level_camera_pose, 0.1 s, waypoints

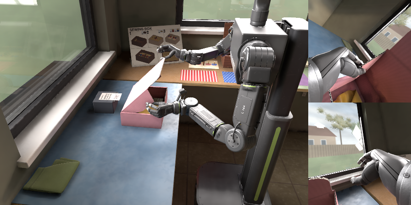R 31 491 1323, -93 33 -19, -36 -60 71, 42, tips 12 12 105, 18 67 105, 4 66 105, -11 67 102, -23 69 91. L -33 616 984, -86 0 50, 50 -1 86, 1, tips 13 -30 105, 19 -44 106, 4 -44 105, -11 -40 102, -23 -40 92. Base. Camera 753, -1 52 85, 100 1 0
R508623581407533481464440571042t500500500i500500500m500500500r500500500l500500500 L492654496414500550550499586001t500500500i500500500m500500500r500500500l500500500 B500500500

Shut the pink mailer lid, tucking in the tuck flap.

R505615578410541487459428557043t500499500m500501500 L492654496413500550550499587000t500496499i499505498m500501499r500501500
